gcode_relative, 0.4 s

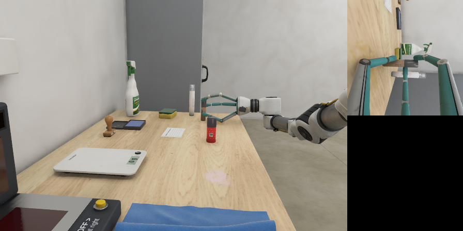R 137 -1017 68, 90 -43 -7, -16 -47 87, 44, tips 0 -35 200, 31 17 200, -13 8 199. Base. Camera 526 181 314, -19 -95 -23, -98 20 1

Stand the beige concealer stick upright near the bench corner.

G91 G1 X0.2 Y0.9 Z0.9 A0.0 B0.0 C0.0 S41.6
M100 (index) 1.6 -0.2 0.1
M100 (middle) -3.4 2.8 1.1
